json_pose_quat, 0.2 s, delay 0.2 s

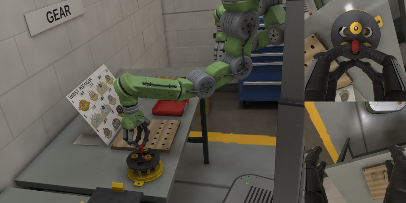R 376 -371 144, 0 0 -100, 0 100 0, 126, tips 18 -74 147, 18 74 147, -18 74 147, -18 -74 147. L 359 597 105, 0 0 -100, 23 97 0, 10, tips 18 13 146, 18 -13 146, -18 -5 145, -18 5 145. Base. Camera -291 1336 761, 54 -72 -44, -83 -54 -14
{"right": {"position": [0.376, -0.371, 0.144], "rotation": [0.000, 0.000, -1.000, 0.000], "gripper": 0.126, "thumb": [0.018, -0.074, 0.147], "index": [0.018, 0.074, 0.147], "middle": [-0.018, 0.074, 0.147], "ring": [-0.018, -0.074, 0.147]}, "left": {"position": [0.359, 0.597, 0.105], "rotation": [0.000, -0.116, -0.993, 0.001], "gripper": 0.010, "thumb": [0.018, 0.013, 0.146], "index": [0.018, -0.013, 0.146], "middle": [-0.018, -0.005, 0.145], "ring": [-0.018, 0.005, 0.145]}, "base": [0.000, 0.000, 0.000]}

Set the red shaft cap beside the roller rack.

{"right": {"position": [0.377, -0.371, 0.144]}, "left": {"position": [0.406, 0.547, 0.107], "rotation": [0.001, -0.152, -0.988, 0.001], "gripper": 0.000, "thumb": [0.018, 0.002, 0.142], "index": [0.019, 0.001, 0.140], "middle": [-0.018, 0.008, 0.139], "ring": [-0.018, -0.008, 0.139]}}
